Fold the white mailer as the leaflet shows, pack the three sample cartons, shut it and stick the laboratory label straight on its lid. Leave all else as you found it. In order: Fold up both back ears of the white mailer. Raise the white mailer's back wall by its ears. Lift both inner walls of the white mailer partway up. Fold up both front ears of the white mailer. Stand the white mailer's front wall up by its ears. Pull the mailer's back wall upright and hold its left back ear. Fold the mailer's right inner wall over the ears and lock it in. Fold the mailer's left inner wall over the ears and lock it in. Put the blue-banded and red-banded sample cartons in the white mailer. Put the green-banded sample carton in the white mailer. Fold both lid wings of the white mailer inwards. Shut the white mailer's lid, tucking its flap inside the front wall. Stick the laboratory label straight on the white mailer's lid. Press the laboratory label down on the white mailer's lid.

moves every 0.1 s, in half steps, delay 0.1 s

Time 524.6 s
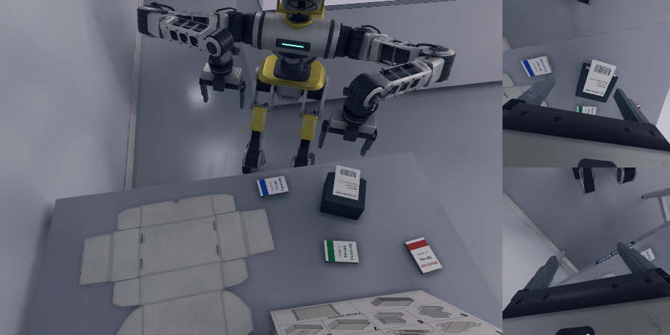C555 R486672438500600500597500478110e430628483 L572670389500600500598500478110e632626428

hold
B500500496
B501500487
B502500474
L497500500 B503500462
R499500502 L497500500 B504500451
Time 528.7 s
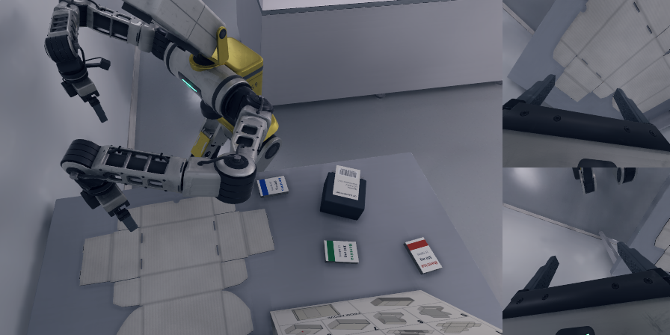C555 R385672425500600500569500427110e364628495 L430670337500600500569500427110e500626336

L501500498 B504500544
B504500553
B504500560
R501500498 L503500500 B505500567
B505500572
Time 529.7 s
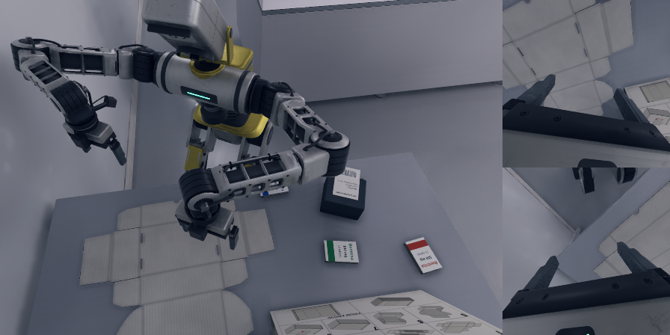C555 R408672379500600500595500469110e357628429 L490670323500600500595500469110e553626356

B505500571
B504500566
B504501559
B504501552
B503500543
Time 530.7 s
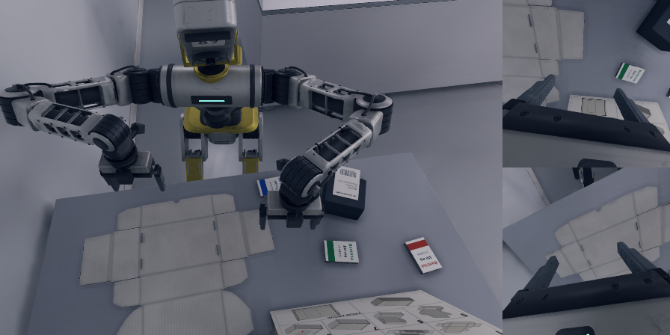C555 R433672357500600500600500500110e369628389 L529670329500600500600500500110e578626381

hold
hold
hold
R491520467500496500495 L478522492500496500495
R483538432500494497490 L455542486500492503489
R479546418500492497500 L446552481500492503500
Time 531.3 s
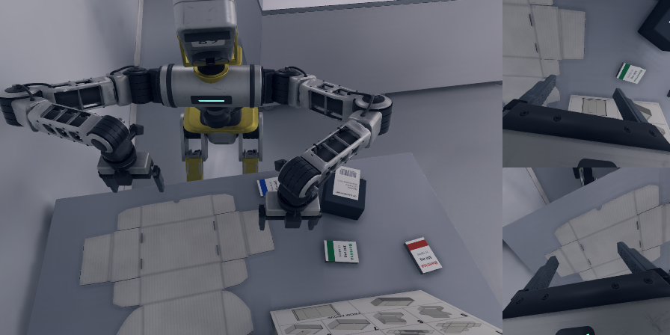C555 R432674352500600500600500502100e370631387 L525673328500600500600500502099e575628378

R481544419500492497495 L447550482499492502495
R481544419500492497500 L449548484499492502500
R479546418498492499495e520516475 L449548484500492503495
R481546419498492499500 L449550484499492504500
R481544419498492499495 L449550484499492504495e462516477
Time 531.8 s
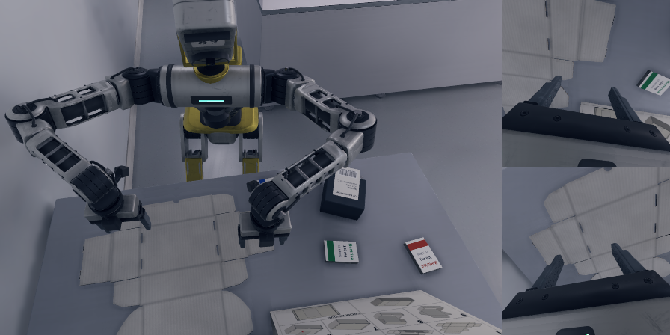C555 R426687330503600501600497509090e375637380 L511687323498600500599502510089e566633370

R481544419498492499500 L447550482499492502500
R481544419500492497496 L449550484499492502496
R483546424500492497500 L456550484500494503500
R486548429498492499500 L466550482500494503500
R493554445 L481550482499496502500
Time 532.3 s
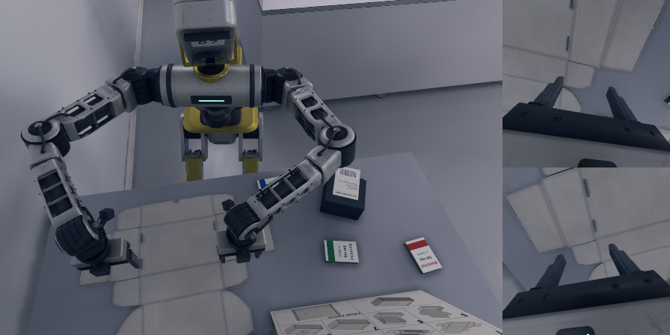C555 R421699309505600502598495517081e386644371 L498701319495600500598505517080e554640364

R499554463497498500500 L494548485
R501534480 L499530492
R501512493 L498510496
hold
R500500500
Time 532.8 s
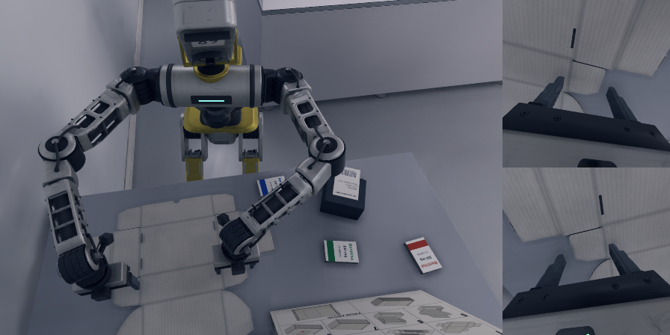C555 R421709302505600501598495518081e390648368 L496709316495600499598505518080e553644363

hold
hold
R504524501 L501524498
R507546501501500498500 L501544498e498518499
R510540500 L498540499e494514498
R509520502 L493520499
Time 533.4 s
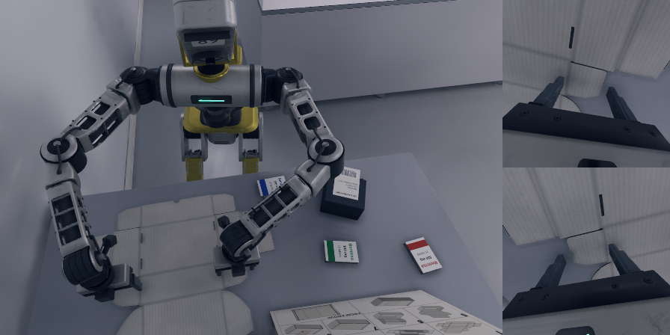C555 R422715302505600502598495518081e391652367 L496715316495600499598505518080e552647363

R513508503 L487506500
R516502503 L485502496
R512500502 L490500497
R507498501 L497498500
R520490504497500503497 L506490502500500497500
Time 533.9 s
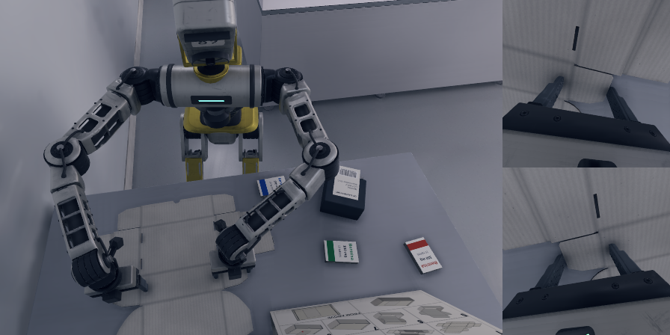C555 R424716303505600501598495518082e392652367 L494716315496600499598504518081e550647362

R533480507498500509500 L517480504501500493500
R542476506498500509500 L520478504500502490500
R543478507498500509500 L517480504500502490500
R535480508498498512500 L503478503502500488500
R527478504498498512500 L488476498502500488500
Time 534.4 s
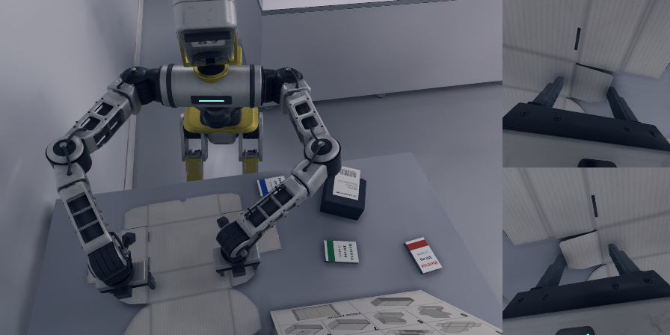C555 R431712304495600499598505517080e397648365 L499712316505600500598495518081e549643363

R522482502498500509500 L481482498503500490500
R519488502499500507500 L484488497502500491500
R516494503 L487494500
hold
R500506500501498493500 L502504501501502506500
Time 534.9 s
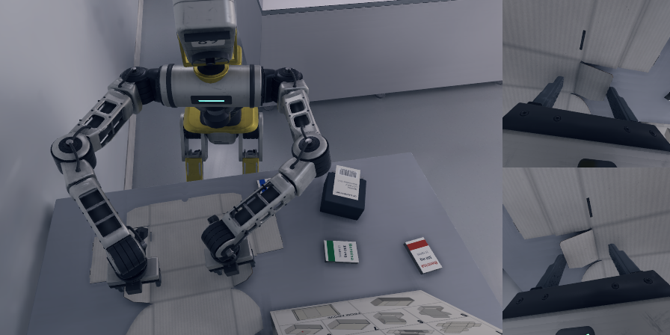C555 R434707304486599497597514517080e400645364 L497708316514599502597486519081e543642362

R491510498502498488500 L510508503498502512500
R484512497504500483500 L516510503497500516500
R481508498504500480500 L520506504498500519500
R478506495504500480500 L520506504496500520500e554498513
R481508495504500483500 L519510502498500519500e550502515
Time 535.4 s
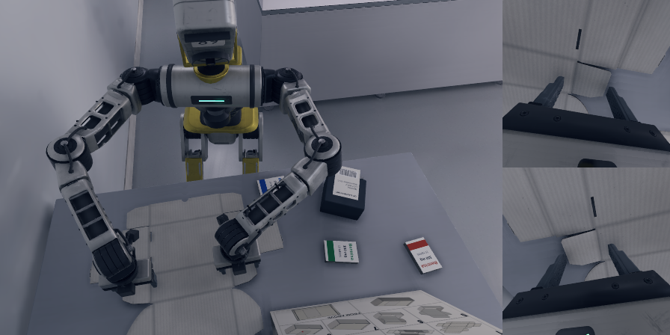C555 R431709304499600500598501518079e394648366 L501709317502600500598498518080e555643364

R487524497502500488500 L514522501498500512500
R496536499 L506536499
R506530502 L494532501
R513514503 L486516499
R516504503 L484504497
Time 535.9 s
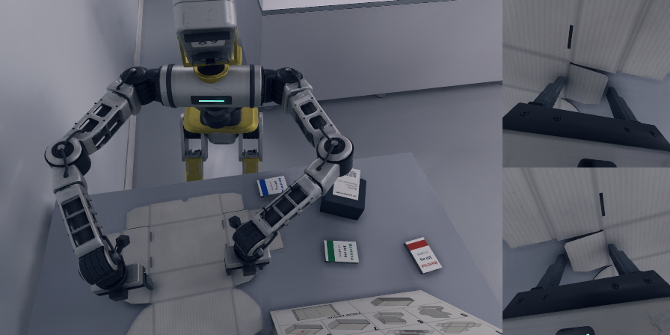C555 R430716304506600501598494518079e393652367 L502716317495600499598505518080e557646364

R516500503 L485498496
R513486503 L488486498
R513472503e504478498 L487472500e496496499
R520462504500500497500 L481462498500500503500e490480500
R525460505501500496500 L475462495499500504500
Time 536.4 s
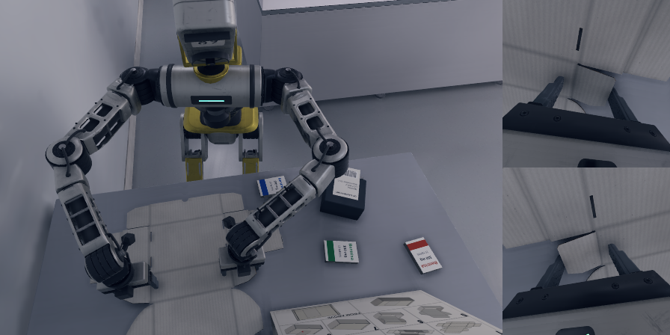C555 R433712304505600501598495518079e394649366 L499712316495600499598505518081e554644364

R535462505502500491500 L464460494498500509500
R543464507503500487497 L457462493497500513496
R551468508503500484500 L449468492497500516500
R552476509502500481486 L448476491498500519486
R542486509503500477500 L457488493497500523500
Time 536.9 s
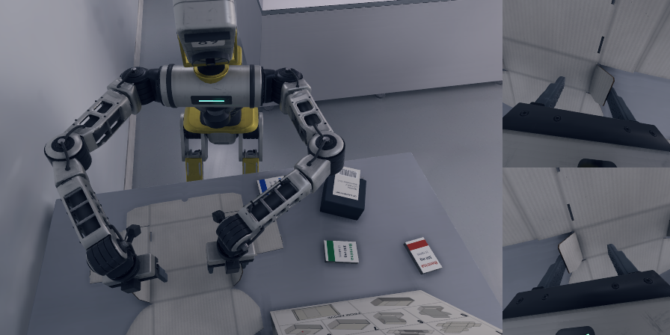C555 R443702306516599503597484517064e396646366 L488702314485599497597516518064e550642363

R533498507506500474483 L467498493494500526483
R527510504505500475500 L473512496495500525500
R525522505503500477492 L475522495497500523492
R520532504504500483500 L480532496498500519500
R519538502502500488500 L483536496498500512500
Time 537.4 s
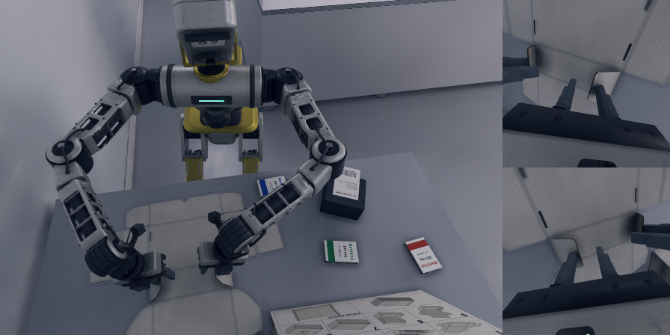C555 R452704308537593507591462516038e395653366 L479705313463593493591537517038e554649363

R516538503 L485538496
R510534500 L488534498499500502500e490512497
R504520501 L494520501
R500504500500500503500 L500502500500500497500
R484478497499500514500 L514478501501500486500
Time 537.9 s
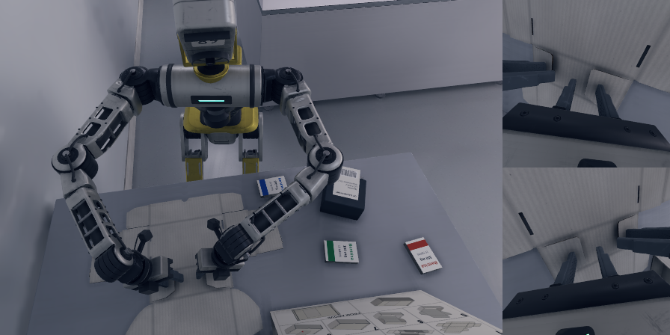C555 R455712308540591507590459516038e396656366 L476712312460591492590541517038e552652363

R468456495497500526497 L530458504506500474497
R458456494495500532500 L542456509505500468500
R452472492493500533493 L548472508504500467495
R451490491492500532500 L552490509504500467500
R451502491493500531500 L549502509505500468500
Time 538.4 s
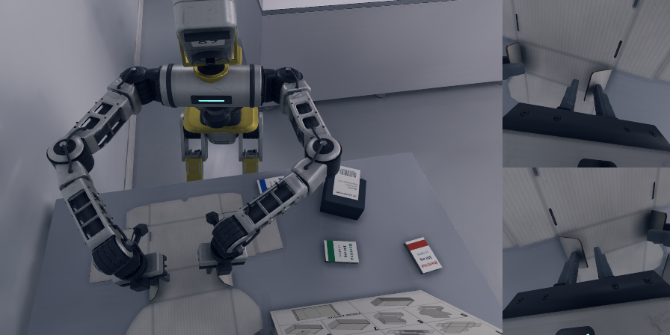C555 R444704306513599501598487518029e397646365 L488704314488599496598513518030e549643363

R462506492495500522500 L536506506503500477500
R478504495497500513500 L522504502501500486500e492486501
R490502500498500506500 L510502503e493488499
L502500501e500500500
Le498500499
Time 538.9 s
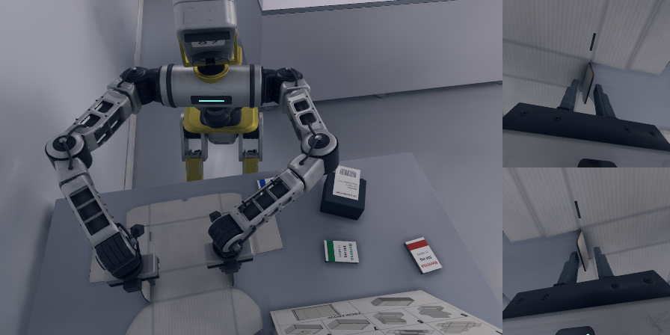C555 R438704305501600498598499518029e397645365 L493704315500600498598500518030e548640363

hold
hold
L500500500
L500500500500500500470
hold
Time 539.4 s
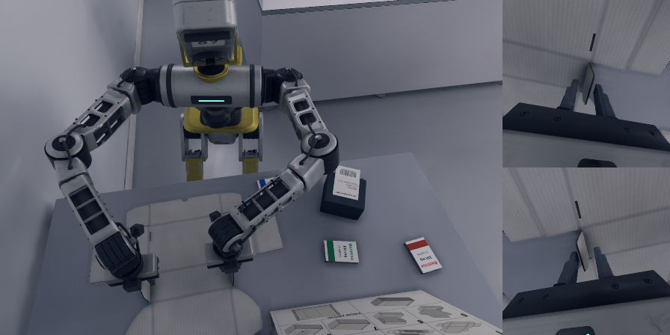C555 R438704305501600498598499518029e397645365 L493705315500600498598500518028e548640363

hold
hold
L500500500498500499500
R498498506 L498496506485500496500
R497496513502500501497 L497492510471500494500
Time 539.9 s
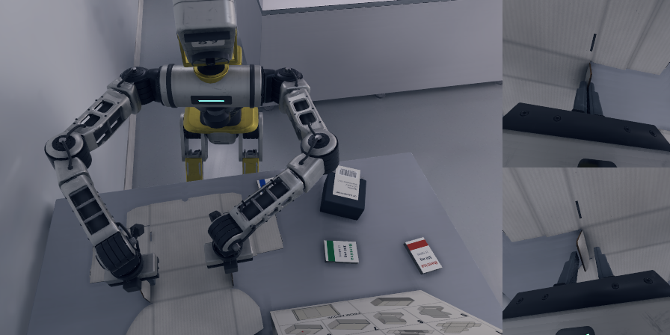C555 R438704306501600498598499518029e396645366 L493704316502600491598500518002e549639363

R497496516 L497492513468500495500
R497496516 L496494515468500495500
R494496516 L496494515467500493500
R496494517 L497494516467500493500
R497494516 L497496516465500495500
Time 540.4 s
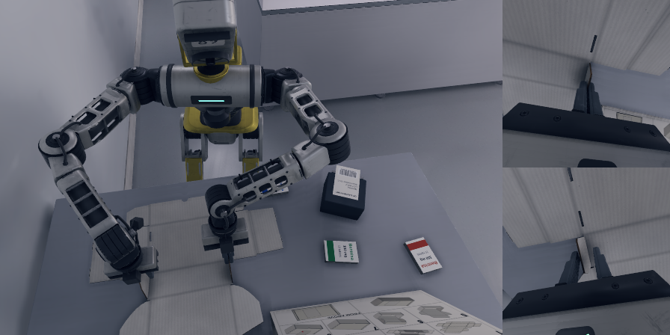C555 R437703310500600499598500518026e392644367 L492702320507593464598499518002e553632366

R497496516502500501500 L497498516465500495500
R497496516 L497498516467500493500
R496496515e489490507 L497498516467500493500e482484500
R494496516 L497500516467500493500e476488498
R497496516 L497500516469502493500e473498496
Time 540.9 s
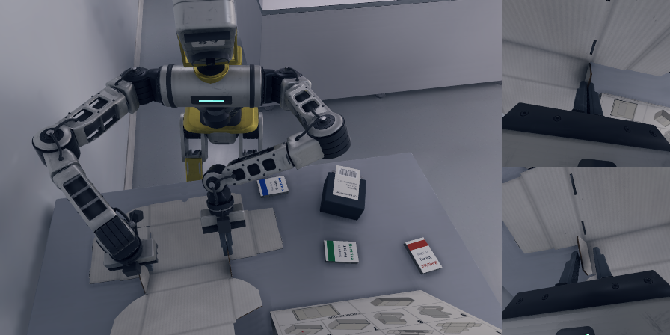C555 R436702315500600499598500518026e389642369 L491701325512574434598500518002e549628366

R500498510 L498502512481500498500e484498497
L499502504493500499500e493498499
hold
hold
R500500500502500501473
hold
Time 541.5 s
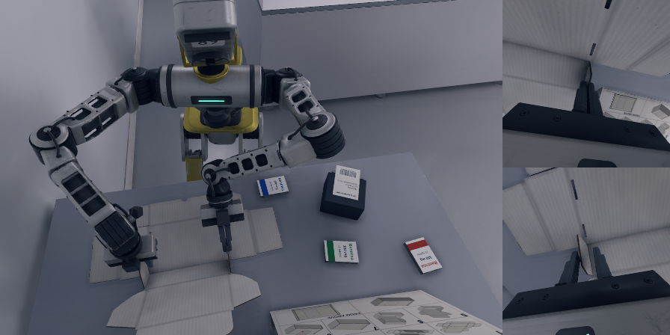C555 R436702316500600500598500518026e388642370 L491702326513571431598500518002e547628366

hold
hold
L501500498498500499522
hold
hold
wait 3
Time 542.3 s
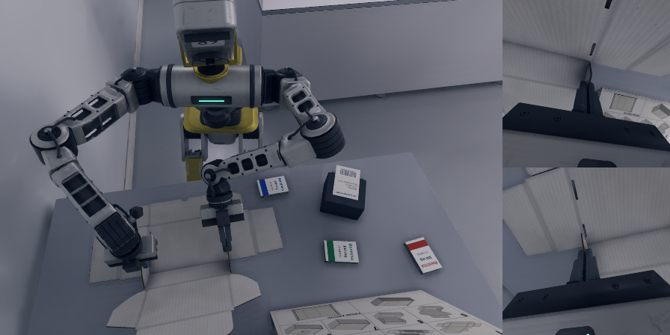C555 R436702316499600500598501518002e388642370 L491702326513571431598500518010e547628366

hold
R500500500498500499500
L497486516502500501500
L495460540504500501500
R500502503491500498500 L506452549513500503508
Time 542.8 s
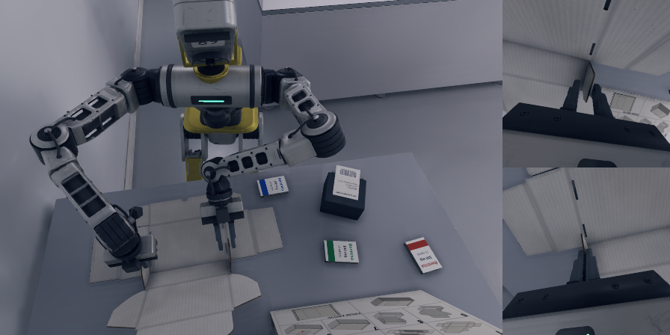C555 R436701316500600501598500518002e388642370 L491698330513572431598500518024e548625367

R498504509477500497500 L522468539525500505500
R496504515465500495500 L535484526533500507515
R496506517464500494500 L539492519538500508500
R497506516464500494500 L539496516538502508507e561502524
R497508516464500494500 L540498515536502506500
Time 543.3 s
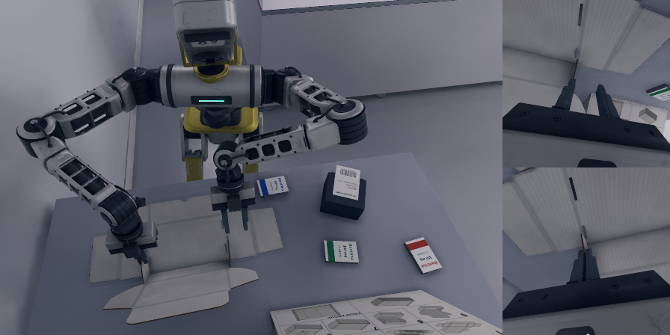C555 R435703320505595469598501517002e375642378 L501692338506591458598501517046e564623373

R497508516467500493500 L540500515536500506508
R497510516467500493500 L541504516538500508500
R497512513464500494500 L548520521535500508513
R497512513464498494500 L552540528532500508500
R497514513465498495500 L556560530528500507513
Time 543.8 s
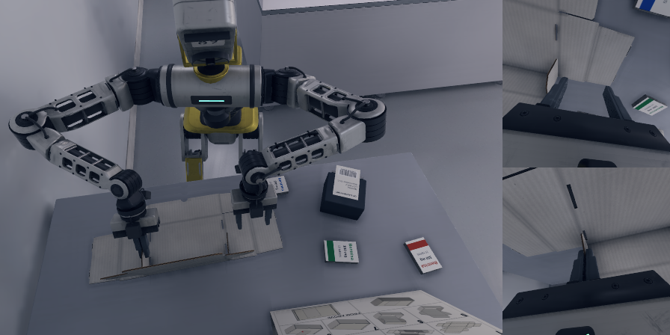C555 R434705324510581442598500518002e365647388 L512697343499599487598503517067e577630378

R497514513465500495500 L556574533522500508500
R500510510473500496500 L542562527515500507500e536532522
R499504504487500497500 L520530514
R498498496504500501500
R500492490520500504500 L500500500
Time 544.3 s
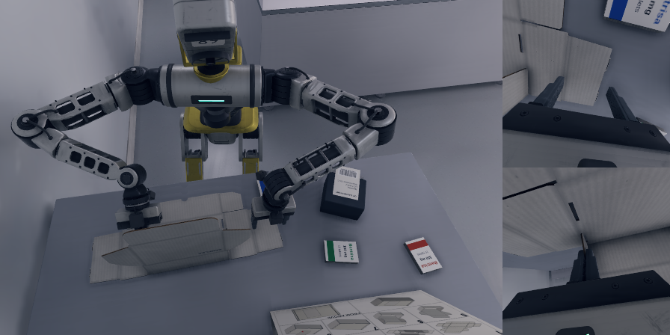C555 R434707326513570430598500518002e362652392 L520709349495600499598506518080e585637383

R501488486529500506500e520464475
R503488487532500505500e527464470
R501490486533500507500e526466472
R501490486533500507500
R501492486532500505500
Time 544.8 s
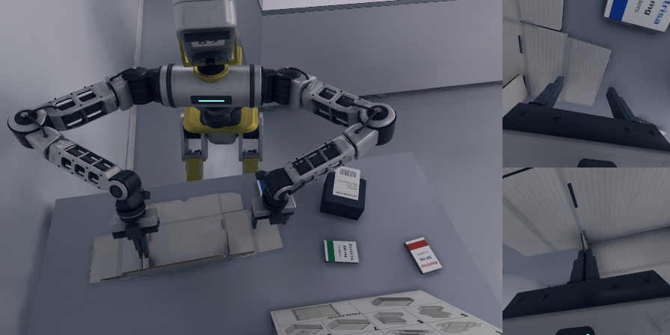C555 R434704322508589455598500518002e369643384 L521709349495600498598505518080e585637383

R504494485532500505500
R503494484532502505500
R503496484532500505500
R503496484532500505500
R504498483533500507500
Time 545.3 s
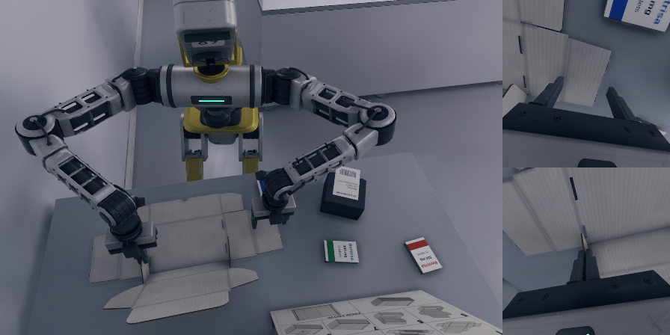C555 R435702318503599486598500518002e381640375 L521709349495600498598505518080e585637383

R504500483531500507500
R502500481531500507500
R502502481532500505500
R502504481532500505500
R501504486523502506524
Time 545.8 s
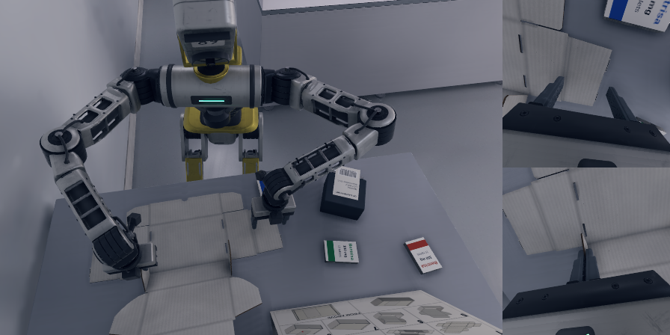C555 R436701313497598518598500518002e400643365 L521709349495600498598505518080e585637383

R501502493510502503500
R500502497
R498500499497500500500
R494486511
R486456533496500499500
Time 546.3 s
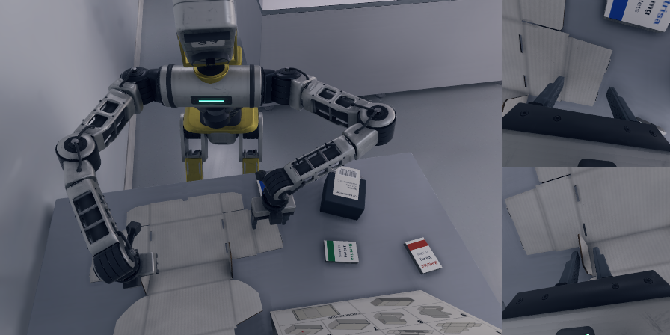C555 R436701314496597523598500518026e403643364 L521709348495600499598505518080e585637383

R466448542487500497513
R441466534474500494500
R424486526465500492512
R418494524465500492500e392492582
R418512521474500491515
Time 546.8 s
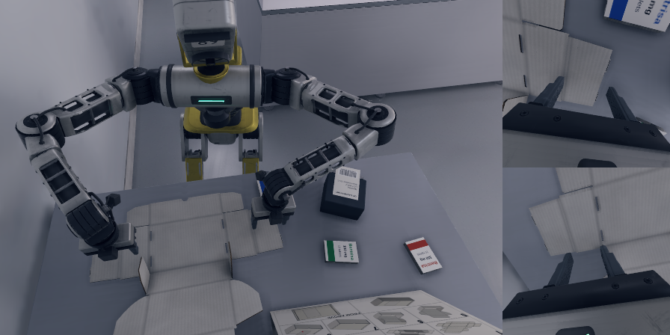C555 R420693322501600498598499518051e375637380 L520709349495600499598505518080e585637383

R419540519489500494500
R424562517504500495514
R435572514513500497500
R453560510514500499500
R475532505
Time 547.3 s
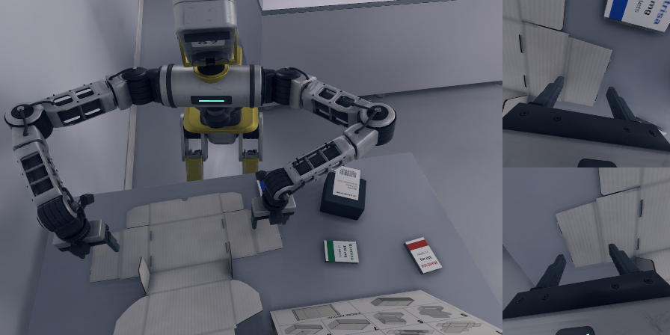C555 R401708327505600500598495518080e364645390 L521709349495600499598505518080e585637383

R493510502
R500502500502500501500
R500500500
hold
hold
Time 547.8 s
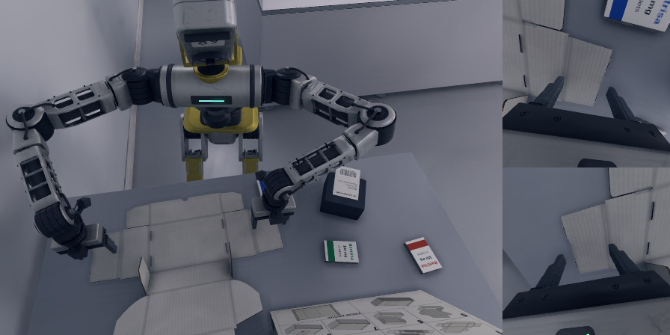C555 R400709327505600501598495518080e364645390 L521709349495600498598505518080e585637383

R503524503 L499524502
R506546502 L499546502501500498500
R507540504 L494540501
R509518502 L493520499
R513506503 L488508498
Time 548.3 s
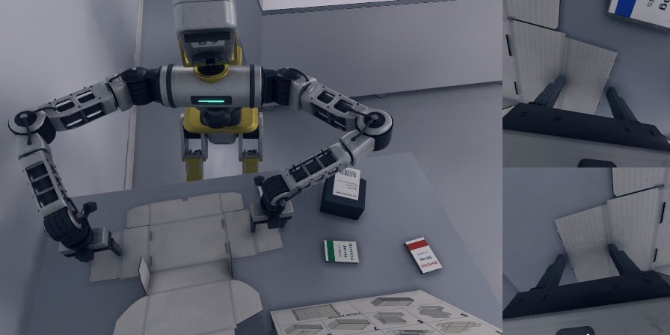C555 R402716327505600501598495518080e364648389 L519716349496600499598504518080e583640380

R514502501 L484502497
R510500500
L493498499
R509492502499500502500 L493492499501500498500
R509482502498500506500 L491482498502500494500
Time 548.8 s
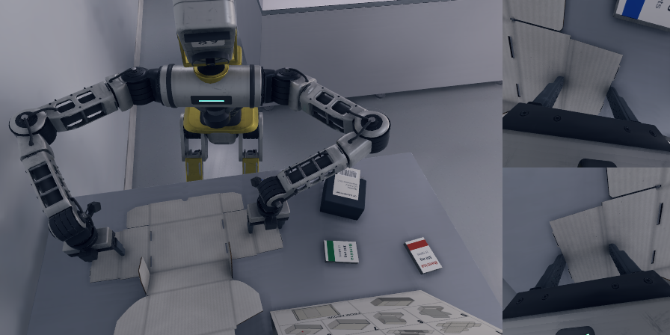C555 R403716328503600501598497517082e365648388 L518716349498600500598502518081e581640379

R512476502498498512500 L490476497500500490500
R516476503499498514500 L487474497500500487500
R520478504499500514500 L483474496503502487500
R520478504497500513500e516478484 L480476496504502485500e458474479
R523480503497498513500 L477478497501500486500
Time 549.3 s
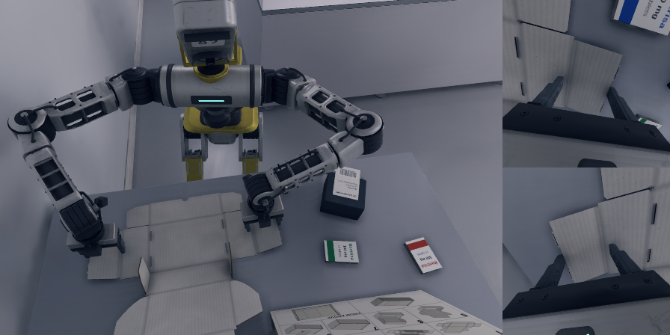C555 R405709328488599498598512517082e368643385 L516709348512599503598487518082e573634374

R523484503498498512500 L477482497502500488500
R520492504499498507500 L481490498501500496500
R509498502
R490502500501500493500 L509504502498500506500
R480510496503502484500 L520510504497500513500
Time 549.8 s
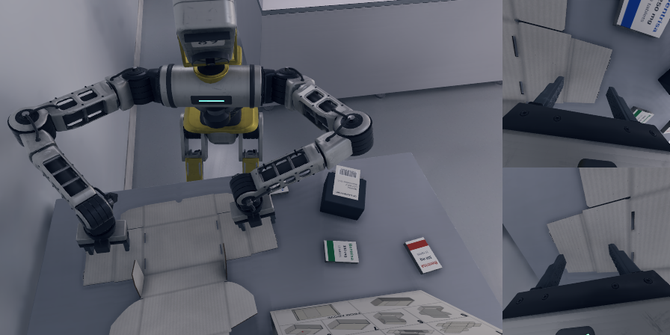C555 R407707328483598497597517518080e370641384 L514707348517599503597483518080e569632372

R475512495504500480500 L525512505496500520500
R478510495505500478500 L523510503497500523500
R480506496503500477500 L522506502497500523500
R481506498504500480500 L519506502496500520500
R488504498502500488500 L510504503498500512500
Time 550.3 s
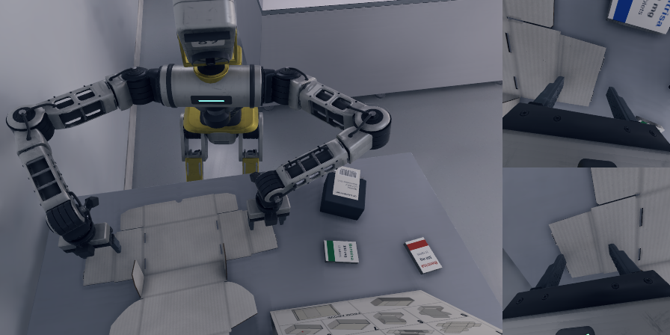C555 R401710327503600501598497518080e364645389 L520710349497600499598503518080e584637381

R496502499501500496500 L503502500499500504500
hold
R500500500500500500500
L502500501
hold
R498496499 L500500500
R491470495 L493498499
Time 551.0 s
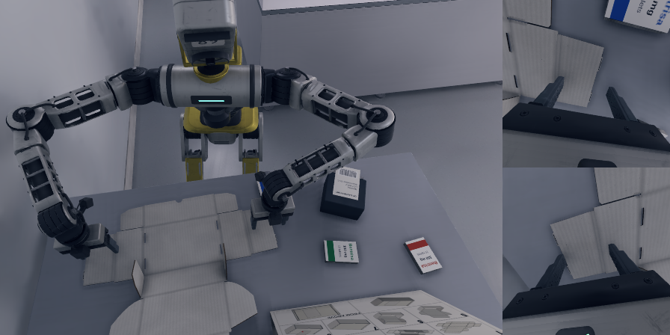C555 R401710327505600501598495518080e364645390 L520710349495600499598505518080e585638382

R482450490 L486494499
R479484491500498500500 L483492499500498500500
R482534493 L484498500
R490560497500498500500 L490522500
R498558499 L496544499
